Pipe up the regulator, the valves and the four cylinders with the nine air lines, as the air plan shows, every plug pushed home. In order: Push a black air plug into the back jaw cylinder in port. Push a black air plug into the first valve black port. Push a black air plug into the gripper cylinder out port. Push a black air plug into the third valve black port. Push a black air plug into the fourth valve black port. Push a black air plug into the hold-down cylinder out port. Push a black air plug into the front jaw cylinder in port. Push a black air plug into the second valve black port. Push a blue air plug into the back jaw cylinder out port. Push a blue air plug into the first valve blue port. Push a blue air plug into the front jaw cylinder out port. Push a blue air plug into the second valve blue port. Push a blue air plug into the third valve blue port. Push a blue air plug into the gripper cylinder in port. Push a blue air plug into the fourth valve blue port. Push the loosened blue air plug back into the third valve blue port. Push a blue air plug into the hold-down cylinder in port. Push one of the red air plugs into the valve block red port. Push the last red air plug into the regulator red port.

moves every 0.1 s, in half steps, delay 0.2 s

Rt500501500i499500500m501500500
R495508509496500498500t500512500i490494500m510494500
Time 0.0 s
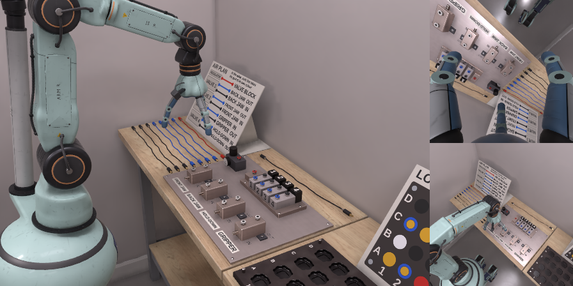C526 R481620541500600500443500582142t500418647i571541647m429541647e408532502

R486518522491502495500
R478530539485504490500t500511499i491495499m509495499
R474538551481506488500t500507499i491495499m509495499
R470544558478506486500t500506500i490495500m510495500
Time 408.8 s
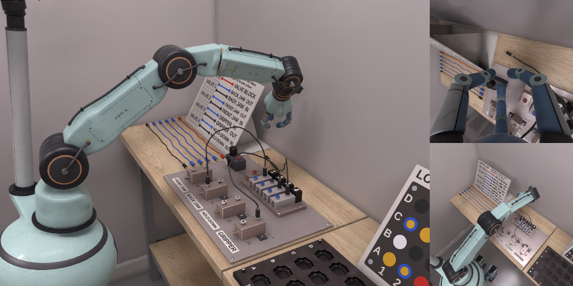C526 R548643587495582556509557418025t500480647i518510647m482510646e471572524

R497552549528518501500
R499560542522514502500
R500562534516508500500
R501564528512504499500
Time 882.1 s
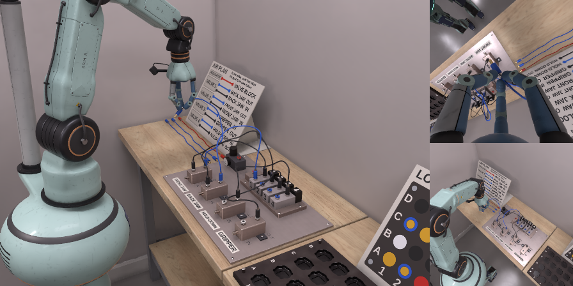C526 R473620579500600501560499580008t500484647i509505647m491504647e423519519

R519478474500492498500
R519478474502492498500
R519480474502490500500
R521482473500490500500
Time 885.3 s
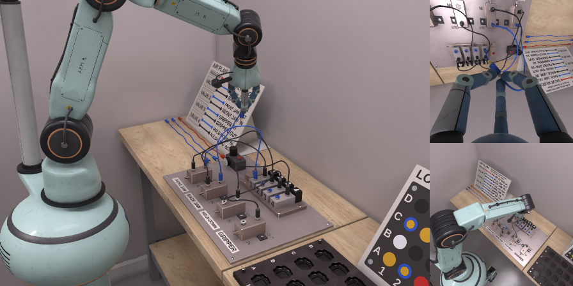C526 R521608540499593538503462593008t500483647i508504647m490504647e441522506

R533520488516490498500
R529522489516488498500
R529524489518488500500
R525526491518488500500
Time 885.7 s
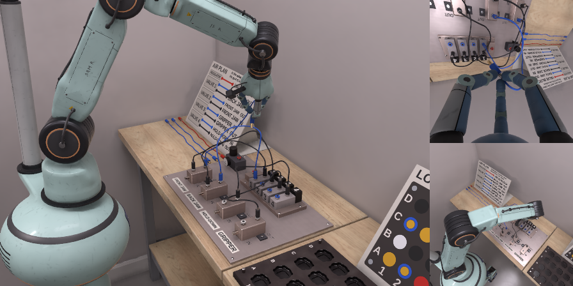C526 R529613538495587549494451587008t500484647i508505647m490504647e450527504

R519530492516490500500
R513532492516492500500
R509536495514496502500
R510538497512498503500
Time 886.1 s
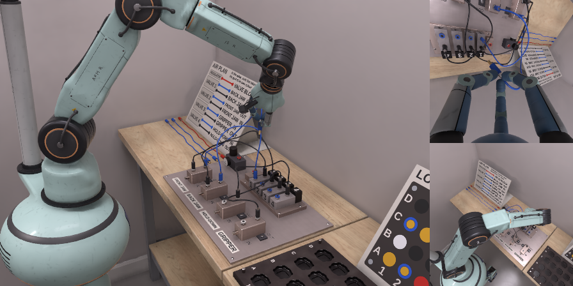C526 R533619536491581559488441580008t500484647i508505647m490504647e459533501

R508538497510498501500
R504538498508498501500
R502538500508498501500
R502540500508498501500
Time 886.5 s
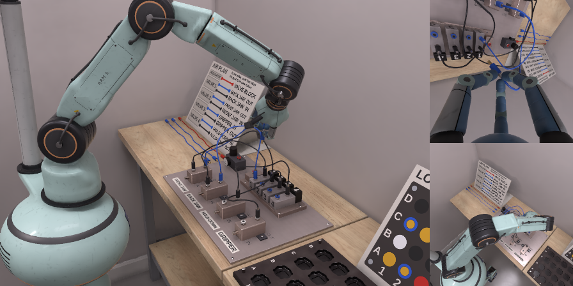C526 R535626536489576564488435575008t500484647i508505647m490504647e466537500

R504540498508498501500
R504540498508498501500
R502538498506498501500
R502536498506498501500
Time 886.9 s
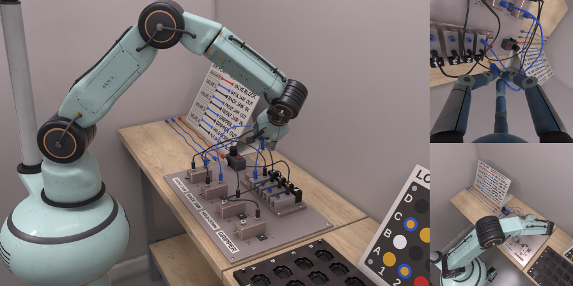C526 R535636536486571569487430570007t500484647i508505647m490504647e471543498

R500530500506500501500
R500522500504500500500
R500510500
hold
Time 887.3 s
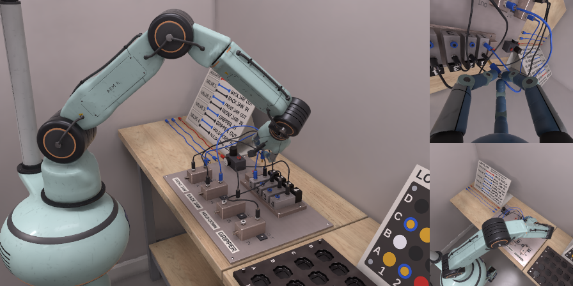C526 R535641536485568572487427567007t500484647i508505647m490504647e475547497

hold
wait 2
R500506500502500500500
R500512500504500498500
R500518498504500498500
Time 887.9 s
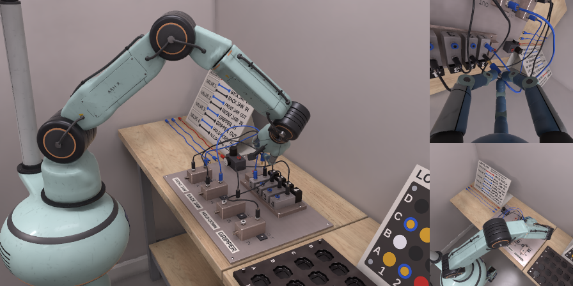C526 R535643536486568572487427566007t500484647i508505647m490504647e475547497

R500522498506500497500
R500526500506500495500
R498526500506500495500
R498526500506500495500
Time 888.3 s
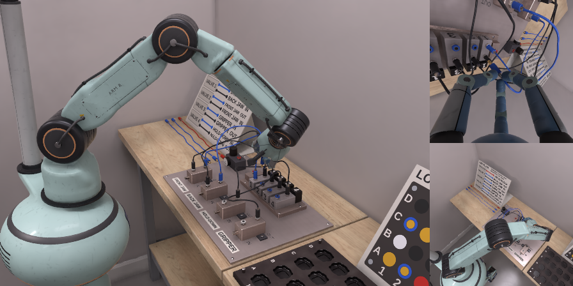C526 R535646536487566574485425564007t500484647i508505647m491504647e477550496

R498524498508500495500
R498524496508500495500
R498526496506500495500
R500526500506500495500
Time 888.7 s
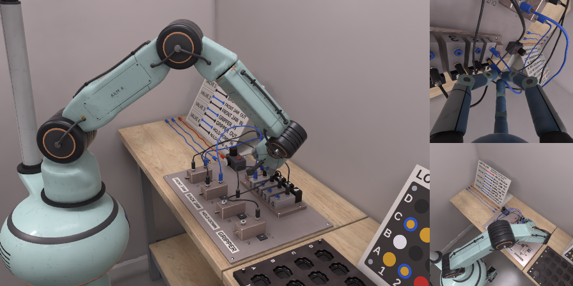C526 R535653535489562578482422560007t500484647i508505647m491504647e480553495

R502522500506500495500
R500518500
R500510500504500498500
hold
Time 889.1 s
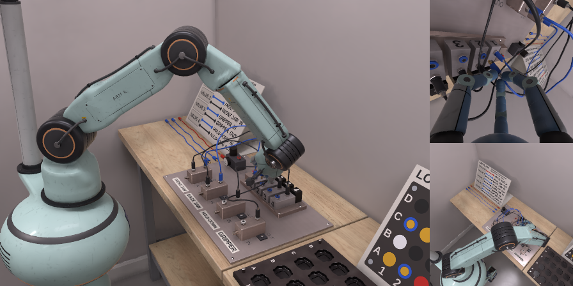C526 R535657535491560580480420557007t500484647i508505647m491504647e482556494

hold
R500500500
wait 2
R502504500
R502506498
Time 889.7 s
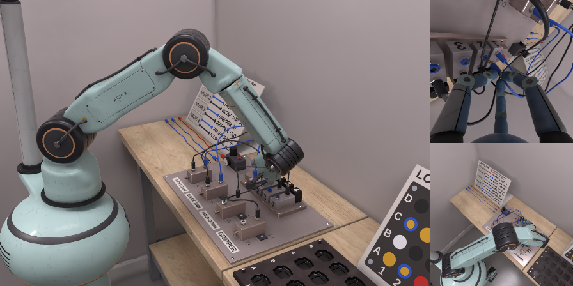C526 R535658535491559581479420556007t500484647i508505647m491504647e482557493

R502506498
R500506500
R500506500
R500504500
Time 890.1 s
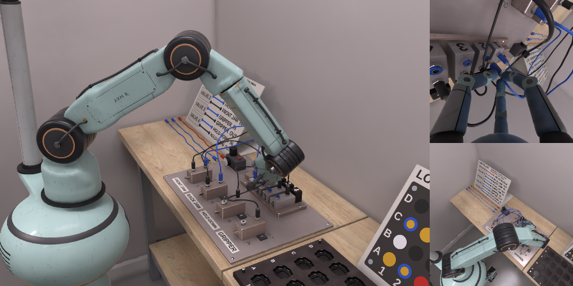C526 R535659535491559581479420556007t500484647i508505647m491504647e483558493

R500504500
R500504500
R500506500
R500506500
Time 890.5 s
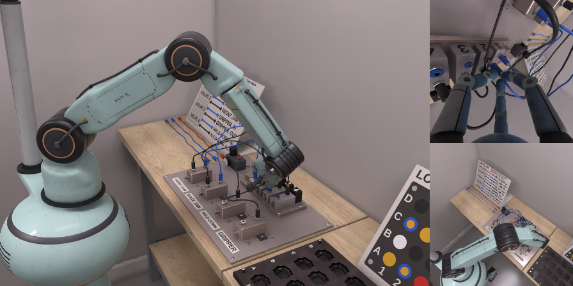C526 R535660535491559581479420556007t500484647i508505647m491504647e483558493

R500508500i499499500
R500508500i498497500
Ri497495499
Ri496494498m503497499
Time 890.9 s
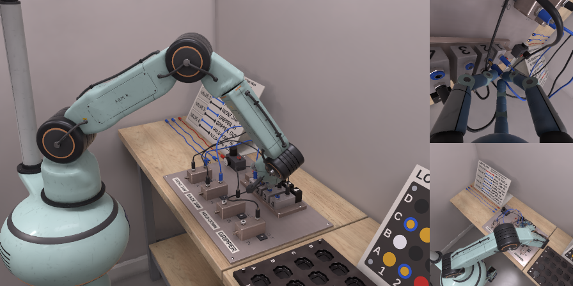C526 R535661535491558581479420556008t500484647i508505648m490506648e484559493

Ri495493496m506496497
Ri494494496m508494496
Ri494497495m511493494
Ri494500496m512492493
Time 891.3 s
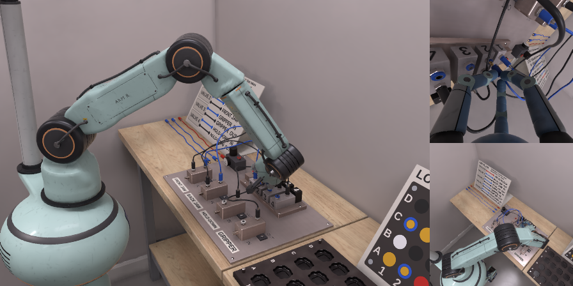C526 R535661535491558581479420556006t500484647i507501647m491505648e484559493

Ri494503496m513492492
Ri492505497m513493492
hold
Ri499501502m498504502
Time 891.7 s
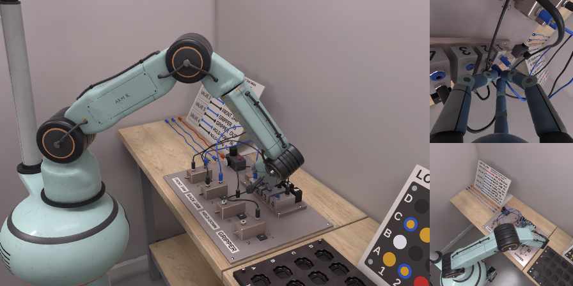C526 R535661535491558581479420556004t500484647i508504646m495501645e484559493

Ri498500502m496506503
Ri497498501m495508503
Ri498498500m496505502
Ri500499499m500499499
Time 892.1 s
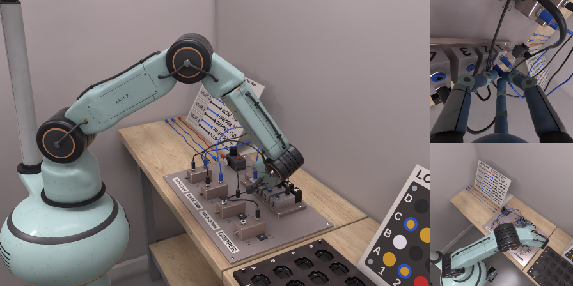C526 R535662535491559581479420556006t500484647i506505648m492506648e484559493

Rm502496499
hold
Ri501501500m502498499
hold
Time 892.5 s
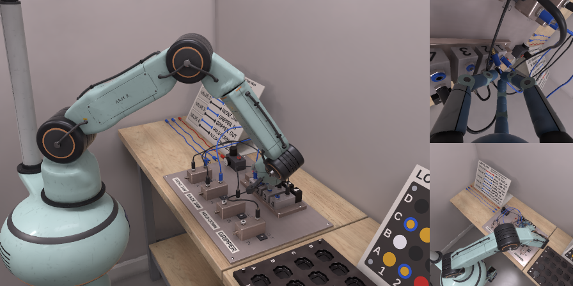C526 R535662535491559581479420556006t500484647i506503647m491505648e484559493

hold
hold
hold
hold
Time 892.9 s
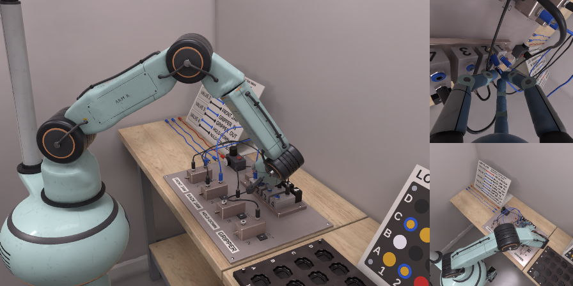C526 R535662535491559581479420556006t500484647i507504647m492505647e484559493

R498498500496504502500
R498496500494508505500
R496494498491512507500
R496494498489516507500
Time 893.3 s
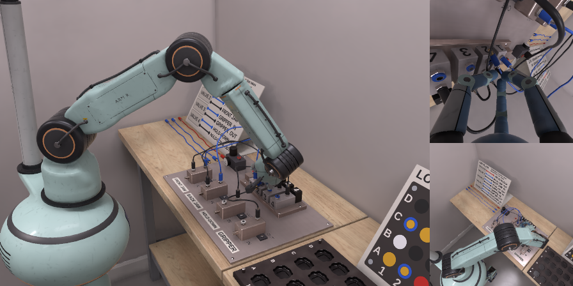C526 R535661535493561579483421559006t500484647i507504647m492505647e483558494

R496494498489516509500
R496494500487516510500
R498496500487516510500
R498494500489516509500
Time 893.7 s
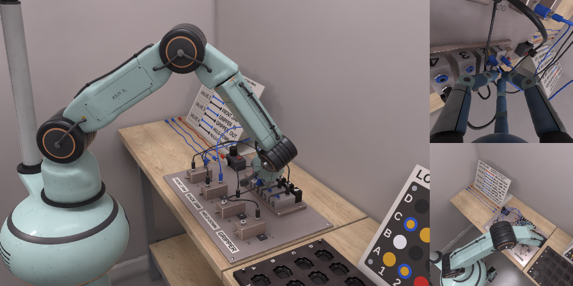C526 R534660535498566575495425566006t500484647i507504647m492505647e479553495

R498496500489516509500
R496496500487516508500
R496498502487514508500
R498498502487514510500
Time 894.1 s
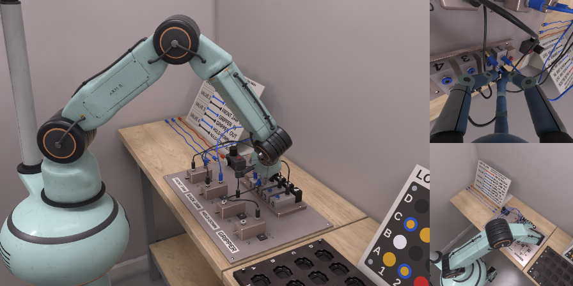C526 R534659535502574568509432573006t500484647i507504647m492505647e476548497

R498500502489516509500
R500498502489516509500
R498500502487516510500
R498502502487516510500
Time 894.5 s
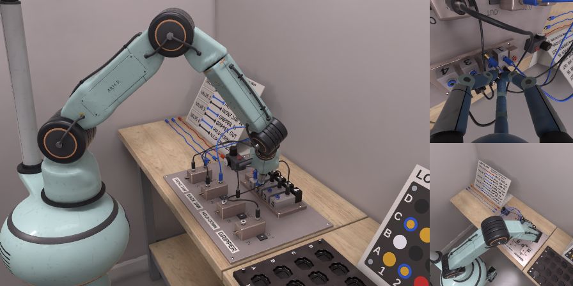C526 R534659535504579561522440577006t500484647i507504647m492505647e473545500

R498502502487516510500
R498502504487516510500
R498502504489516507500
R498504502489516507500
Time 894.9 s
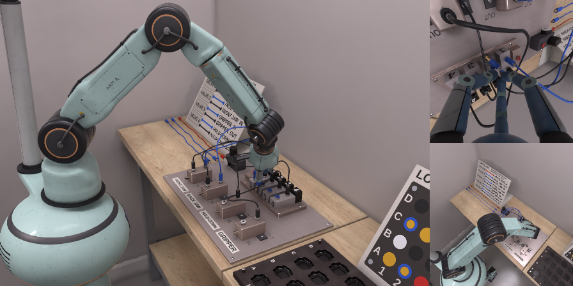C526 R533660535505584553534448579006t500484647i507504647m492505647e471543503

R498504504487516510500
R498504504487516510500
R498504504487516510500
R496506504489514509500
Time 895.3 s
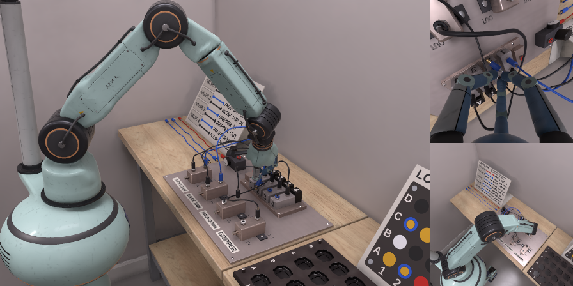C526 R533661536506590544548459578006t500484647i507504647m492505647e470542506

R498506502491512507500
R500506500494508505500
R500502500496504502500
hold
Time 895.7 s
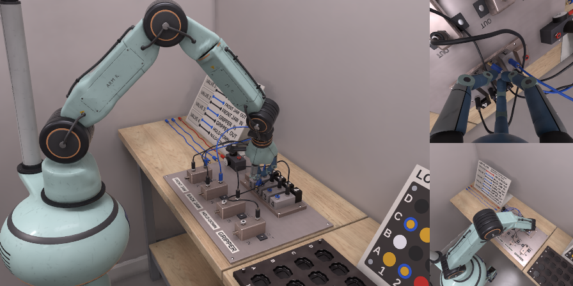C526 R533662536505592538556466576006t500484647i507504647m492505647e470542508

hold
hold
Rt500488500i506504500m494503500
hold
Rt500489500
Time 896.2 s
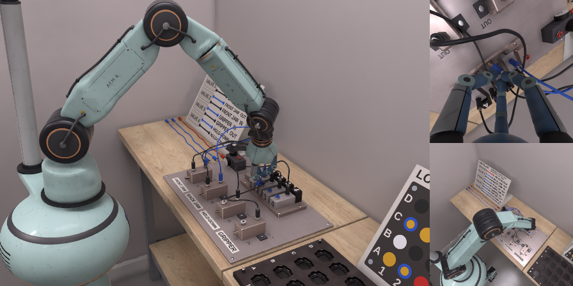C526 R533662536504593537556467576008t500482647i508504647m492505647e469542508

hold
hold
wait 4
Rt500495500
hold
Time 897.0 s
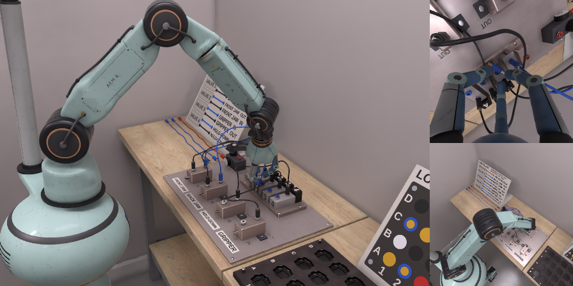C526 R533662536504593537556467576023t500471647i513508647m487508647e469542508

hold
hold
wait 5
R500502502502500500500
R500504504504500502500
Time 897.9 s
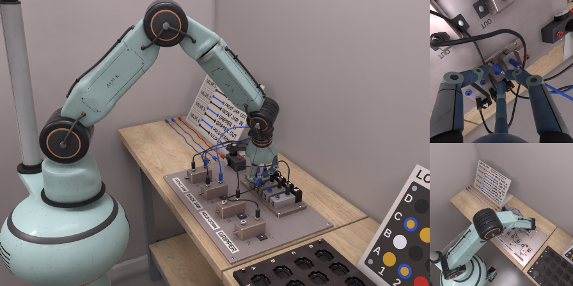C526 R533662536504593538556467576027t500467647i513508647m487508647e469542508

R501508506506500501500
R501508506506500501500
R503508506506500501500
R503506508508498501500
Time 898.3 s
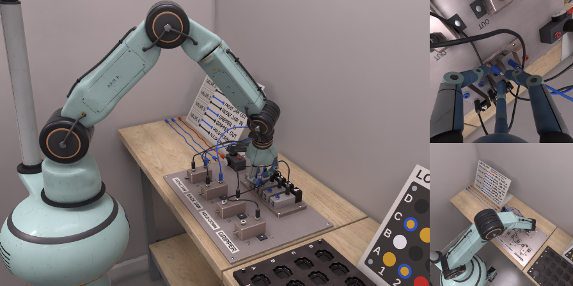C526 R533664537503591541557464574027t500467647i513508647m487508647e471543508

R503508508508498503500
R503506506508500503500
R502504504
R500504502504500502500
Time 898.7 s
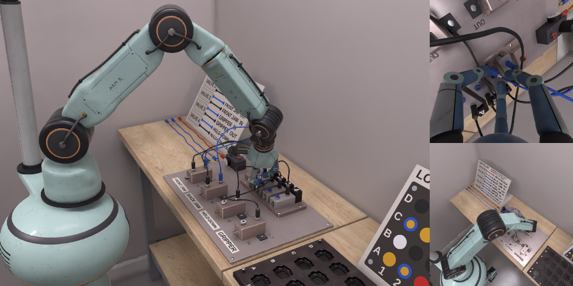C526 R533665539502589546557461573027t500467647i513508647m487508647e473545507

hold
hold
hold
hold
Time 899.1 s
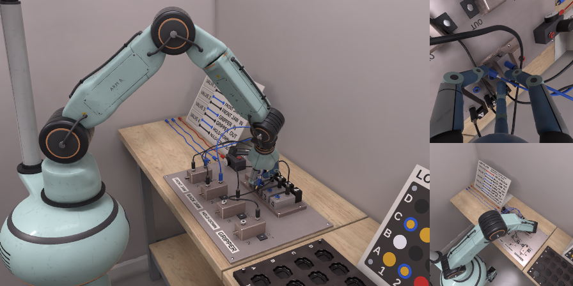C526 R533665539501588548557460572027t500467647i513508647m487508647e474546507

hold
Rt500490500
hold
hold
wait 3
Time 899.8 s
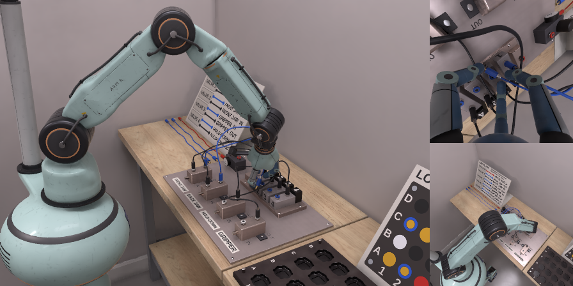C526 R533665539501588548557460572033t500457647i513508647m487508647e474546507

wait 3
R500502502
R502502502
R502504502
R502504502
R502504502
R502502502
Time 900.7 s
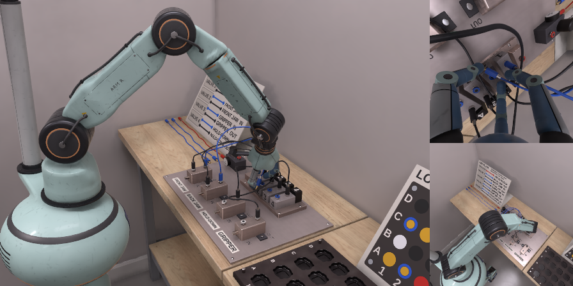C526 R534666539501588548557460572033t500457647i513508647m487508647e474547507

hold
hold
hold
hold
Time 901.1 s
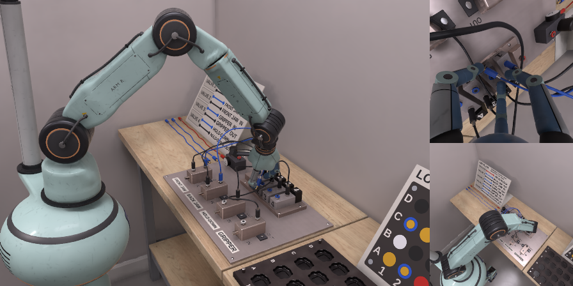C526 R534666540501588548557460572033t500457647i513508647m487508647e474547507

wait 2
R500504502
hold
R500506502
R500506502
R500506502
hold
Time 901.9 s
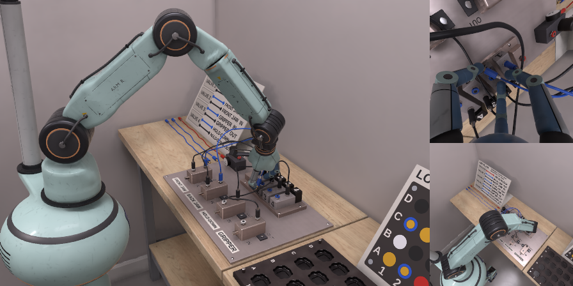C526 R534667540501588548557460572033t500457647i513508647m487508647e475547507

Rm500500499
Rm500501499
hold
hold
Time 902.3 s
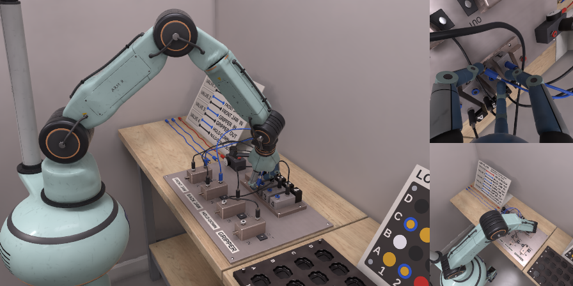C526 R534667540501588548557460572033t500457647i513508647m487507646e475548507

Ri495497500m506497501
Rm507496500
Rm507496500
hold
Rm501500500
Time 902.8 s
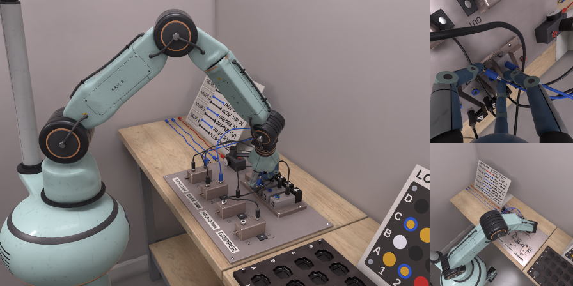C526 R534668540501588548557460572026t500457647i509505647m492504647e475548507

Rm499500500
hold
hold
hold
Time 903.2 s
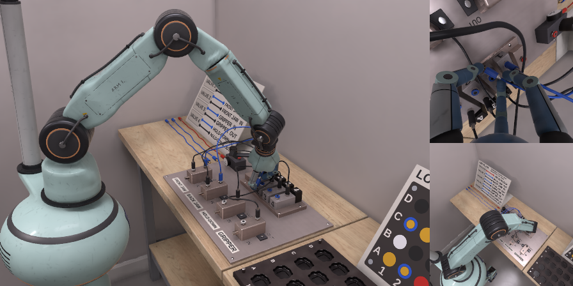C526 R534668540501588548557460572026t500457647i509505647m492504647e475548507

hold
Ri503502500m497502500
hold
hold
Ri501501500
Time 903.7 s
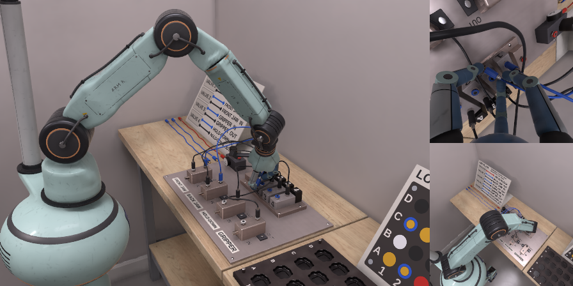C526 R534668540501588548557460572027t500457647i510506647m491505647e475548507

Rm497502500
Rm496503500
Rm495503500
Rm495504501
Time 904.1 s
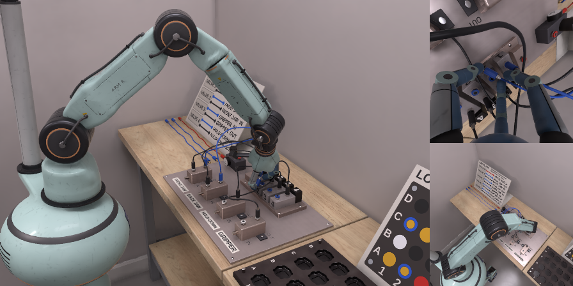C526 R534668540501588548557460572029t500457647i511506647m489506646e475548507

hold
Rm497502503
Rm500501503
Rm503499502
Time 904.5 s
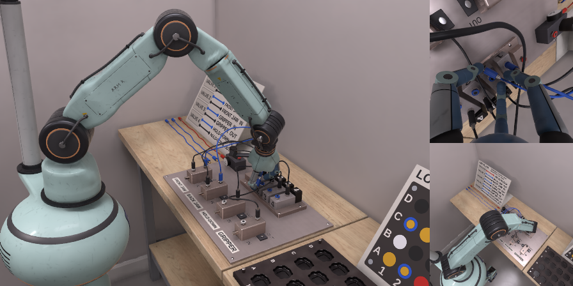C526 R534668540501588548557460572032t500457647i511506647m486508646e475548507

Rm505498500
R500500500m507497498
R498498498m506497496
Rm501499498
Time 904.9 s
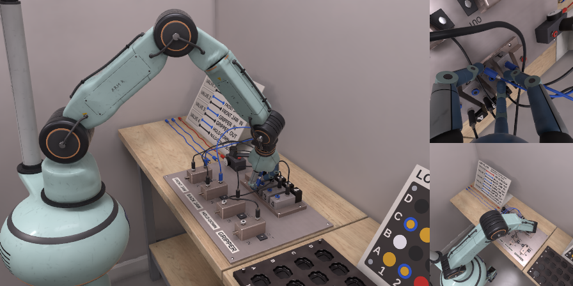C526 R534667540501588548557460572029t500457647i511506647m490507648e475548507

R500498498m497501500
Rm496502501
hold
hold
